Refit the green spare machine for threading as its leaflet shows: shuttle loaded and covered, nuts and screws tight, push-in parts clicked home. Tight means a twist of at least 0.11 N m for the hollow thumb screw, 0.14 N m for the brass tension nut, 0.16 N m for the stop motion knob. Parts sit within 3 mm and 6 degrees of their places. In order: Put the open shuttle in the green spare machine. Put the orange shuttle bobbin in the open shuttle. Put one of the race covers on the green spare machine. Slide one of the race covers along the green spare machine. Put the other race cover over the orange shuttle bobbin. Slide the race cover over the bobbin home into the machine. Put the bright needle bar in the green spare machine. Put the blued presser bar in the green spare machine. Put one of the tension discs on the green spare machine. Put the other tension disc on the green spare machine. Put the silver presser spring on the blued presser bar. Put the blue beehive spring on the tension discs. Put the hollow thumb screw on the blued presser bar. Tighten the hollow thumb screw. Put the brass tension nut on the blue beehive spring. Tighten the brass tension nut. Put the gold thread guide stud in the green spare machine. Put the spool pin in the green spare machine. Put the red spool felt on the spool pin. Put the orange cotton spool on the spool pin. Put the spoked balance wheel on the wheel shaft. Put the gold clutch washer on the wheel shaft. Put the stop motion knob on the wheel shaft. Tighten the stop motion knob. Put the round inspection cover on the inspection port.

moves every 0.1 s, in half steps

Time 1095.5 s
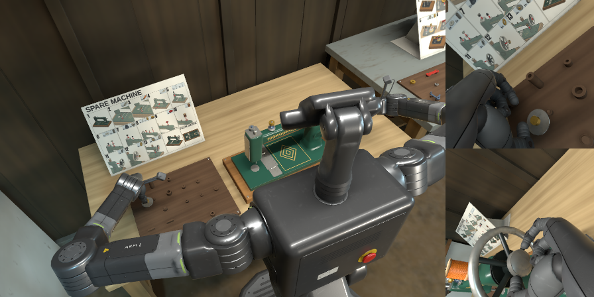C548 R582713479409500458461531586025t513520607i521575607m506545570r491540563l479540556e659672413 L403746416500600500537500407015t517474606i517431607m506457574r490460566l479461560e406671319

Rt486504500i512495500
Rt493505500i506494500
Rt501508499i500493499
Rt506510499i496491498
Rt506507499i495493498
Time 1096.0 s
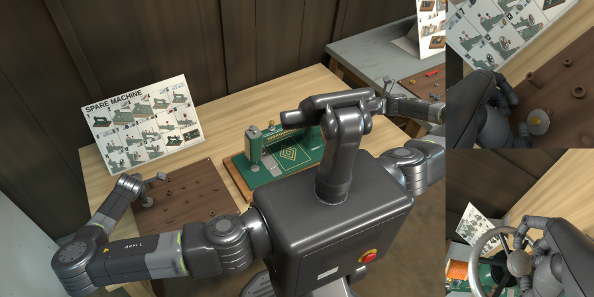C548 R582713479409500458461531586014t502526606i531567607m506545570r491540563l479540556e659672413 L403746416500600500537500407015t517474606i517431607m506457574r490460566l479461560e406671319

Rt506505499
Rt506504499i495495498
Rt508504499i495496498
Rt509504498i494496498
Rt510503498i493496498
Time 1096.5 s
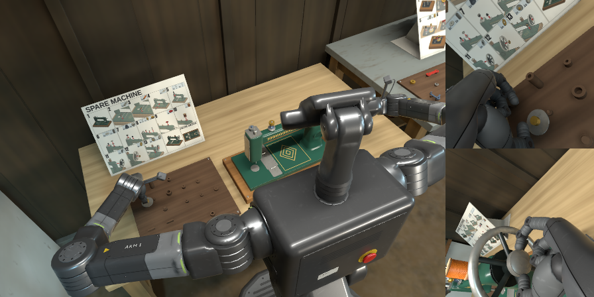C548 R582713479409500458461531586015t505527607i527568608m506545570r491540563l479540556e659672413 L404746416500600500537500407015t517474606i517431607m506457574r490460566l479461560e406671319

Rt511503497i493495497
Rt511504497i493494497
Rt510504497
Rt506497499i496499499
Rt505496499i498502499
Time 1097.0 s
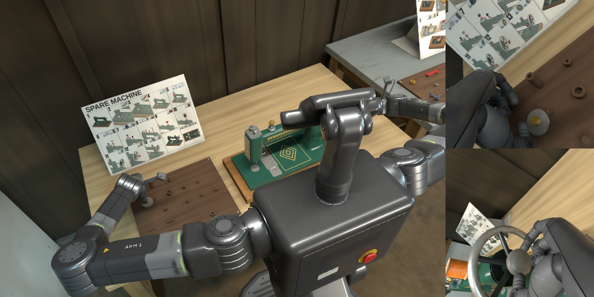C548 R582713479409500458461531587019t513524607i518571608m506545570r491540563l479540556e659672413 L403746416500600500537500407015t517474606i517431607m506457574r490460566l479461560e406671319

Rt504496500i499504500
Rt500497500i502503500
Rt493499500i507501500
Rt487501500i512498500
Rt486504500i514495500
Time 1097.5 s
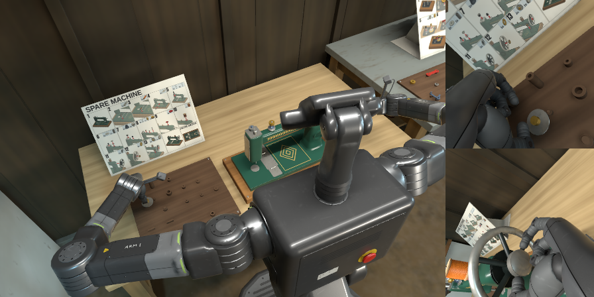C548 R582713479409500458461531586025t510520606i524574608m506545570r491540563l479540556e659672413 L403746416500600500537500407015t517474606i517431607m506457574r490460566l479461560e406671319

Rt490505500i509495500
Rt498507499i503493499
Rt504509499i497492498
Rt506509499i495491498
Rt506506499i496494498
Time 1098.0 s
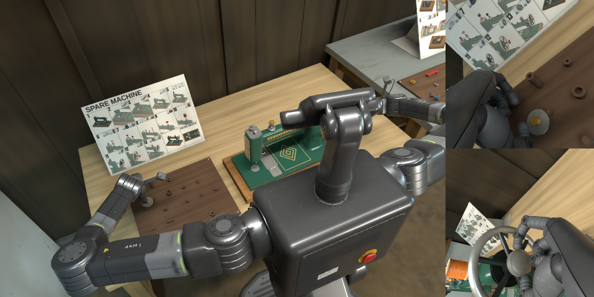C548 R582713479409500458461531586013t502527606i531566607m506545570r491540563l479540556e659672413 L403746416500600500537500407015t517474606i517431607m506457574r490460566l479461560e406671319

Ri495495498
Rt508504499i495496498
Rt509504499i493496498
Rt512503498i493496497
Rt512503498i493495497
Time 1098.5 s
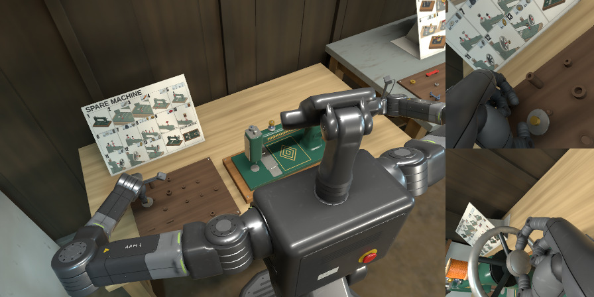C548 R582713479409500459461531587015t505527607i526569608m506545570r491540563l479540556e659672413 L404746416500600500537500407015t517474606i517431607m506457574r490460566l479461560e406671319

Rt512503497i494494497
Rt511504497i494493497
hold
Rt505497499i497501499
Rt504495500i499504500
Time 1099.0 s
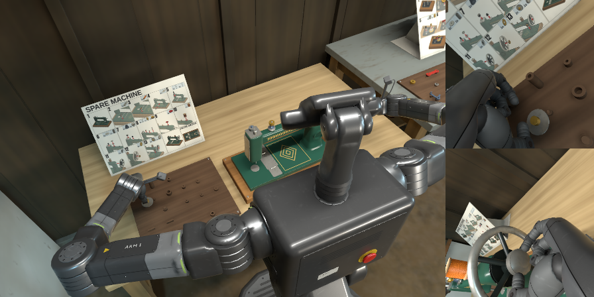C548 R582713479409500458461531587019t513524607i517571607m506545570r491540563l479540556e659672413 L404746416500600500537500407015t517474606i517431607m506457574r490460566l479461560e406671319

Rt503496500
Rt496498500i505503500
Rt490501500i511499500
Rt485503500i514496500
Rt488504500i511494500
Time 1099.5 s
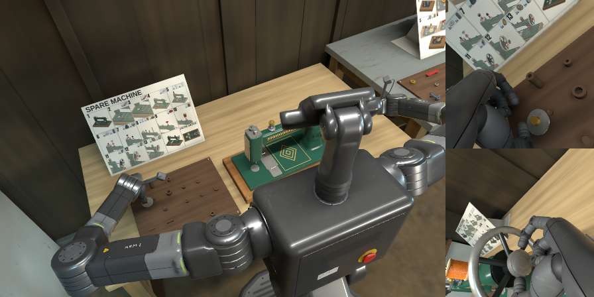C548 R582713479409500458461531586024t509520607i525574608m506545570r491540563l479540556e659672413 L403746416500600500537500407015t517474606i517431607m506457574r490460566l479461560e406671319

Rt494505499i504494499
Rt502508499i499492498
Rt505509499i495491498
Rt506507500
Rt506505499
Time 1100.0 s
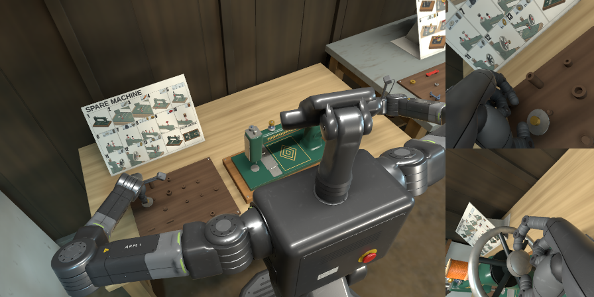C548 R582713479409500459461531586013t502527607i530566607m506545570r491540563l479540556e659672413 L403746416500600500537500407015t517474606i517431607m506457574r490460566l479461560e406671319

Rt507504499i495496498
Rt509504498i494496497
Rt510504498i493496497
Rt512503498i493495497
Rt512503498i493494498
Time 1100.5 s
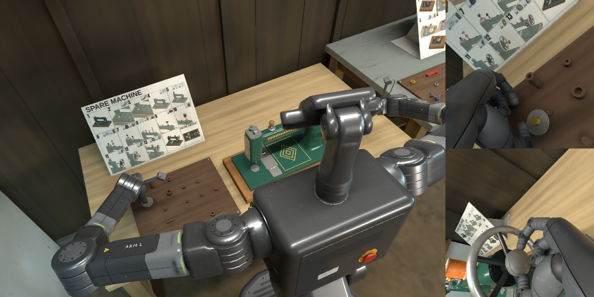C548 R582713479409500458461531586015t505527607i524570608m506545570r491540563l479540556e659672413 L404746416500600500537500407015t517474606i517431607m506457574r490460566l479461560e406671319

Rt513503497i494494498
hold
Rt509497499i497501500
Rt505496499i499503499
Rt503495500i499504500
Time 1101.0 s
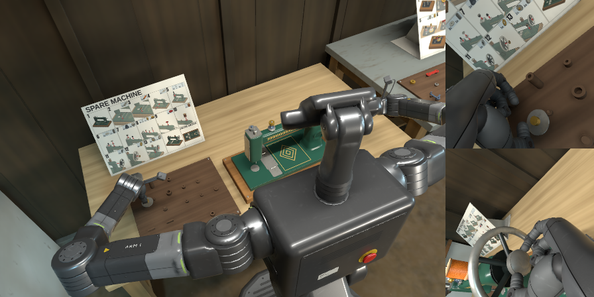C548 R582713479409500459461531587021t516522606i517572608m506545570r491540563l479540556e659672413 L404746416500600500537500407015t517474606i517431607m506457574r490460566l479461560e406671319

Rt498497500i503503500
Rt491499500i508501500
Rt486502500i513497500
Rt486504500i513495500
Rt492505500i508494500
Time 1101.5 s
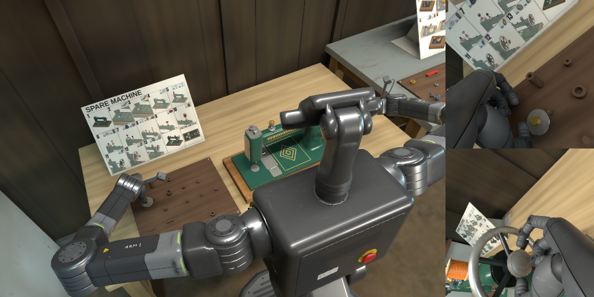C548 R582713479409500458461531586022t504521607i530572608m506545570r491540563l479540556e659672413 L403746416500600500537500407015t517474606i517431607m506457574r490460566l479461560e406671319

Rt499507500i501493499
Rt504509499i496491498
Rt505509499i495492498
Rt506506499
Rt507505499i496495498
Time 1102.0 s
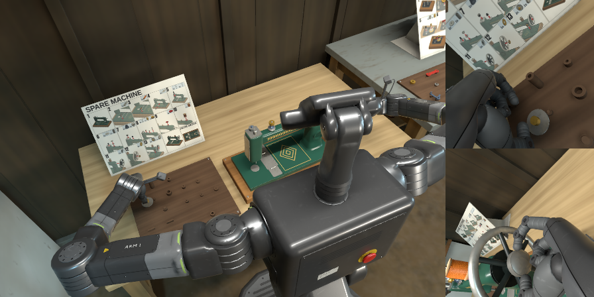C548 R582713479409500459461531586013t502527607i531566608m506545570r491540563l479540556e659672413 L403746416500600500537500407015t517474606i517431607m506457574r490460566l479461560e406671319

Rt508504498i494496497
Rt509504498i493496497
Rt511503498i492496497
Rt512503497i493495497
Rt512503497i494494497
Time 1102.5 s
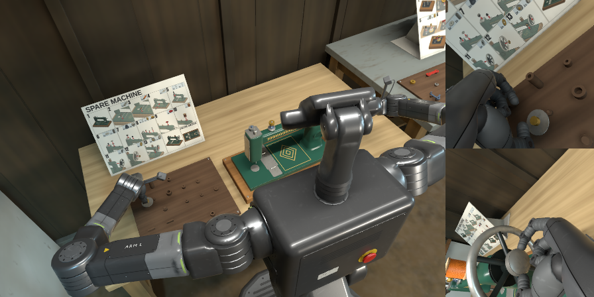C548 R582714479409500458461531586016t506527607i523570608m506545570r491540563l479540556e659672413 L404746416500600500537500407015t517474606i517431607m506457574r490460566l479461560e406671319

Rt512504497i495494497
Rt512504498i497493498
Rt506497500i498502500
Rt504495500i499504500
Rt501496500i501504500
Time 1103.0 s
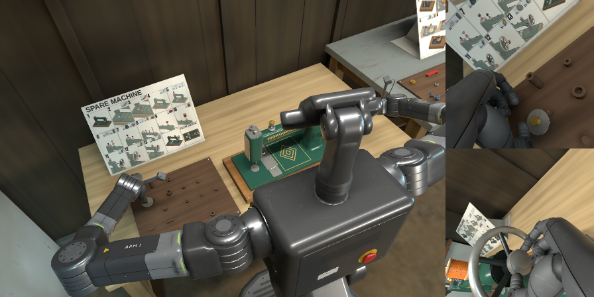C548 R582713479409500458461531586022t516522607i517573608m506545570r491540563l479540556e659672413 L403746416500600500537500407015t517474606i517431607m506457574r490460566l479461560e406671319

Rt495498500i507502500
Rt488501500i512498500
Rt485503500i514495500
Rt489504499i510494499
Rt496506499i503494499
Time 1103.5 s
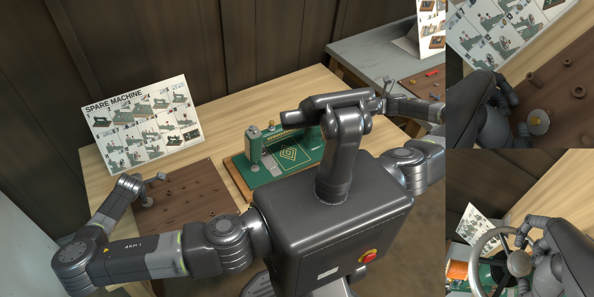C548 R582713479409500458461531586022t503522607i530572608m506545570r491540563l479540556e659672413 L403746416500600500537500407015t517474606i517431607m506457574r490460566l479461560e406671319

Rt503508499i498492498
Rt506510499i495491498
Rt506506499
Rt507505499i496495498
Ri495496498
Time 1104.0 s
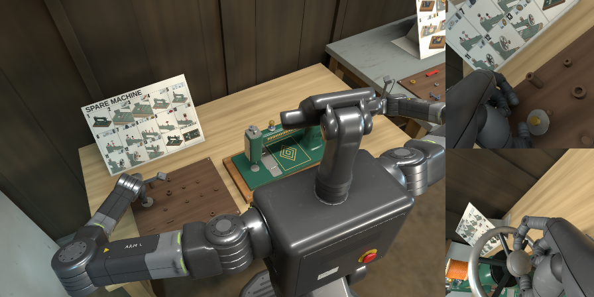C548 R582713479409500459461531586013t502527607i531566607m506545570r491540563l479540556e659672413 L403746416500600500537500407015t517474606i517431607m506457574r490460566l479461560e406671319

Rt509504499i494496498
Rt511503498i493496498
Rt512503498i492495497
Rt513503497i493495497
Rt513503497i494494497
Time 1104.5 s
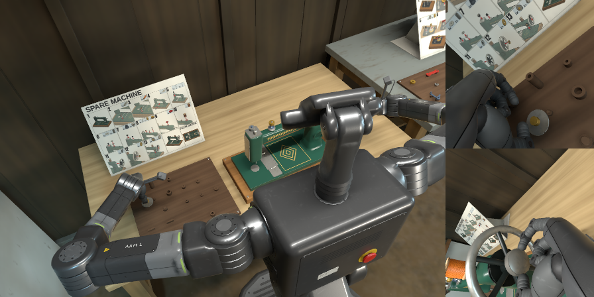C548 R582714479409500458461531586016t506527607i523570608m506545570r491540563l479540556e659672413 L404746416500600500537500407015t517474606i517431607m506457574r490460566l479461560e406671319

hold
Rt510503498i498495498
Rt505500499i499499499
Rt503496500i499503500
Rt503495500i499504500
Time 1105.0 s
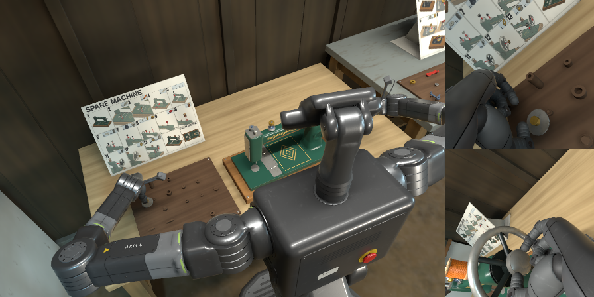C548 R582713479409500458460531586021t515523607i517572607m506545570r491540563l479540556e659672413 L404746416500600500537500407015t517474606i517431607m506457574r490460566l479461560e406671319

hold
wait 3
Rm500500501
Rt499499500m500499504r500500502l500500502
Rm500499504
Rt499497500i499503500m500499503l500499503
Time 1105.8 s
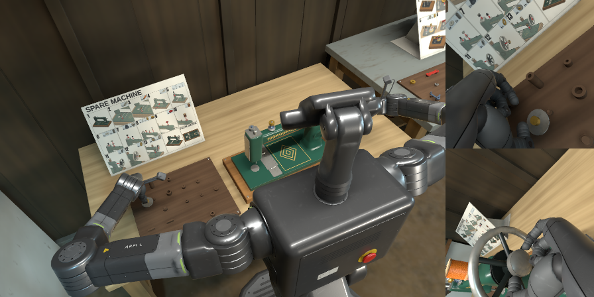C548 R582713479409500458461531586026t516518607i517575607m506544573r491540565l479540558e659672413 L403746416500600500537500407015t517474606i517431607m506457574r490460566l479461560e406671319

hold
Rm500500501
R498498498
hold
hold
R498500500
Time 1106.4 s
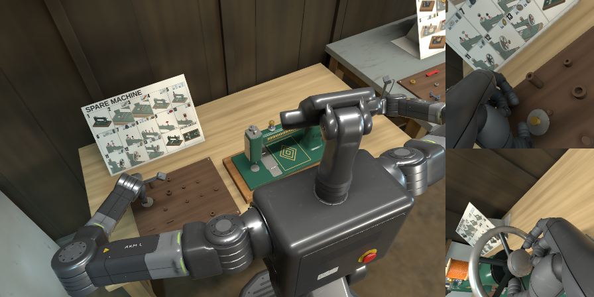C548 R582713479409500458461531586030t516516607i516578607m506544574r491540565l478539560e659672413 L403746416500600500537500407015t517474606i517431607m506457574r490460566l479461560e406671319

R498500498
R498498498
R498498498
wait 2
R498498500
R496498498
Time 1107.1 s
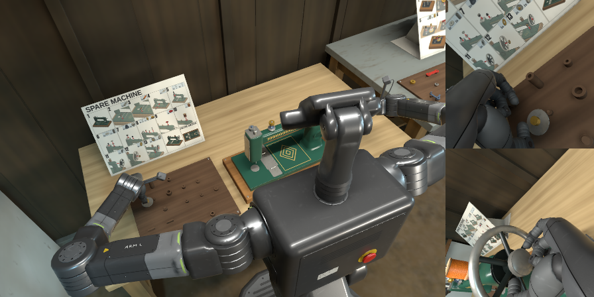C548 R581713479409500458461531586030t516516607i516578607m506544574r491540565l478539560e659672413 L403746416500600500537500407015t517474606i517431607m506457574r490460566l479461560e406671319

hold
hold
hold
R502498500
hold
R504500502
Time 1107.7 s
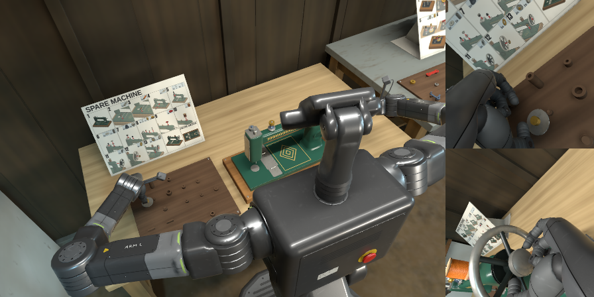C548 R581713479409500458461531586030t516516607i516578607m506544574r491540565l478539560e659672413 L403746416500600500537500407015t517474606i517431607m506457574r490460566l479461560e406671319

R504500502
R504498502
hold
R502498500
hold
hold
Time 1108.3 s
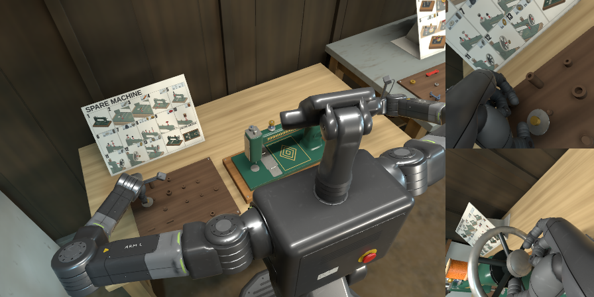C548 R582713479409500459461531586030t516516607i516578607m506544574r491540565l478539560e659672413 L403746416500600500537500407015t517474606i517431607m506457574r490460566l479461560e406671319

R500498500
Rt500502500i500497500
Rt501505499i501495500
hold
Rt501505500i501495500
Ri500495500
Ri500495500
